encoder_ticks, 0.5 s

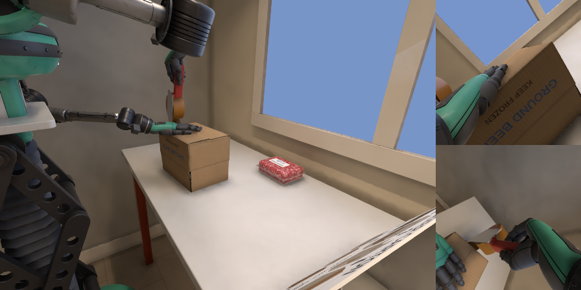R joints 76 10 -72 77 79 -61 -33, 498 146 370, 26 3 -96, -2 100 3, 16, tips 18 35 124, 19 68 126, 3 64 125, -13 55 121, -28 60 109. L joints -3 27 -36 106 -18 -29 43, 446 63 130, 44 -16 -88, -83 30 -47, 28, tips 53 -105 74, 26 -143 97, 4 -153 102, -18 -145 97, -39 -123 85. Torso joints 441. Base. Camera 39 -647 435, 61 72 -34, 77 -64 1
2912,2158,1224,2928,2952,1359,1668,16,18,35,124,19,68,126,3,64,125,-13,55,121,-28,60,109,2013,2355,1639,3256,1842,1721,2535,28,53,-105,74,26,-143,97,4,-153,102,-18,-145,97,-39,-123,85,441,0,0,2048

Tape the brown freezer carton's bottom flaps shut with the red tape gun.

2925,2190,1264,2962,2978,1335,1672,1,14,63,111,20,41,117,4,51,120,-12,53,120,-28,60,109,2017,2353,1635,3241,1843,1720,2533,27,50,-105,76,27,-141,99,4,-152,104,-17,-143,100,-39,-123,84,441,0,0,2048
